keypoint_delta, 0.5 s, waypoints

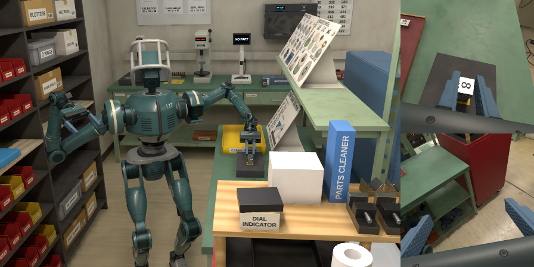R -500 542 1539, 70 52 -49, -57 -1 -82, 110. L 240 787 1795, -8 60 -79, -99 0 11, 23. Base. Camera 887, -1 35 94, 100 2 0

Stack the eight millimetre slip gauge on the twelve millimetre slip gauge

R500500500 L500500500479500502521500498 B500500500
